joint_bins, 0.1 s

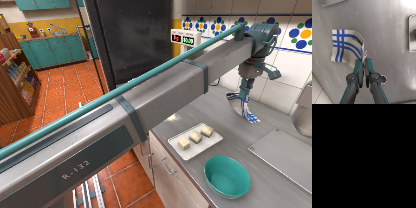R joints -3 101 183 183 0 -101 105, 861 47 1006, 0 0 -100, -98 21 0, 3. Torso joints 586. Base. Camera 289 -242 1335, 39 74 -55, 86 -50 -7

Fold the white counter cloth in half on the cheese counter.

128 131 136 136 128 125 125 14 128 128 128 128
